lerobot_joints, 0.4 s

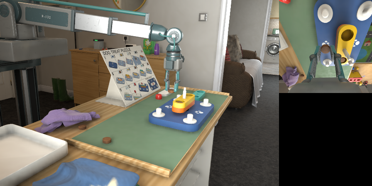R joints -13 83 151 151 0 -83 -74, 786 170 120, 0 0 -100, 100 -6 0, 29. Torso joints 712. Camera 1121 -847 389, -42 87 -27, 90 44 1
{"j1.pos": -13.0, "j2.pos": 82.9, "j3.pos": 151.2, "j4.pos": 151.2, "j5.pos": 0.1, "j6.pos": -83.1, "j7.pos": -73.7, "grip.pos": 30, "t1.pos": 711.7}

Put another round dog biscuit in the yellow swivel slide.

{"j1.pos": -13.9, "j2.pos": 83.9, "j3.pos": 187.6, "j4.pos": 187.6, "j5.pos": 0.1, "j6.pos": -84.0, "j7.pos": -72.7, "grip.pos": 27, "t1.pos": 711.7}
